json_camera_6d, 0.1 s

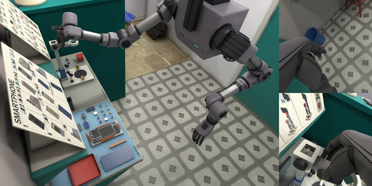R -479 -304 1216, -25 73 63, -48 -66 57, 24, tips 15 24 124, 22 63 125, 5 63 125, -12 43 56, -28 40 51. L 383 249 1202, 29 60 75, 87 -49 4, 96, tips 15 12 123, 26 -105 124, 5 -106 125, -16 -106 122, -40 -102 103. Base. Camera 1857, 5 -68 -73
{"right": {"position": [-0.479, -0.304, 1.216], "rotation": [-0.839, 0.157, -0.522, -0.482, -0.662, 0.575], "gripper": 0.024, "thumb": [0.015, 0.024, 0.124], "index": [0.022, 0.063, 0.125], "middle": [0.005, 0.063, 0.125], "ring": [-0.012, 0.043, 0.056], "little": [-0.028, 0.040, 0.051]}, "left": {"position": [0.383, 0.249, 1.202], "rotation": [-0.388, -0.640, 0.663, 0.873, -0.485, 0.043], "gripper": 0.096, "thumb": [0.015, 0.012, 0.123], "index": [0.026, -0.105, 0.124], "middle": [0.005, -0.106, 0.125], "ring": [-0.016, -0.106, 0.122], "little": [-0.040, -0.102, 0.103]}, "base": [0.000, 0.000, 0.000]}

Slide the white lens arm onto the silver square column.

{"right": {"position": [-0.479, -0.301, 1.220], "rotation": [-0.838, 0.158, -0.522, -0.482, -0.661, 0.575], "gripper": 0.009, "thumb": [0.018, 0.054, 0.114], "index": [0.021, 0.050, 0.120], "middle": [0.005, 0.048, 0.119], "ring": [-0.012, 0.042, 0.056], "little": [-0.027, 0.040, 0.051]}, "left": {"position": [0.383, 0.249, 1.202], "rotation": [-0.388, -0.640, 0.663, 0.873, -0.485, 0.043], "gripper": 0.096, "thumb": [0.015, 0.012, 0.123], "index": [0.026, -0.105, 0.124], "middle": [0.005, -0.106, 0.125], "ring": [-0.016, -0.106, 0.122], "little": [-0.040, -0.102, 0.103]}, "base": [0.000, 0.000, 0.000]}
